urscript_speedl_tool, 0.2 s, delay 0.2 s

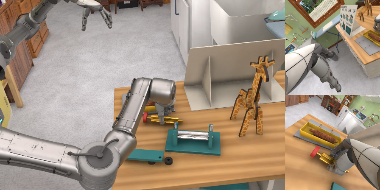R 18 738 938, -5 100 1, 20 0 98, 21, tips 15 31 134, 26 68 135, 6 69 135, -11 44 67. L -256 492 1343, 0 100 0, -98 0 -17, 104, tips 9 10 133, 25 -112 135, 6 -113 135, -11 -113 131. Camera 758, -5 55 83, 100 8 0

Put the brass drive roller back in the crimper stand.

speedl(in_tool([0.002, -0.002, -0.015, 0.00, 0.00, 0.00]), a=5) # right
rq_move(239) # right
set_thumb([0.000, 0.000, 0.000]) # right
set_index([0.000, 0.000, 0.000]) # right
set_middle([0.000, 0.000, 0.000]) # right
set_ring([0.000, 0.006, -0.006]) # right
speedl(in_tool([0.000, 0.000, 0.000, 0.00, 0.00, 0.00]), a=5) # left
rq_move(0) # left
set_thumb([0.000, 0.000, 0.000]) # left
set_index([0.000, 0.000, 0.000]) # left
set_middle([0.000, 0.000, 0.000]) # left
set_ring([0.000, 0.000, 0.000]) # left
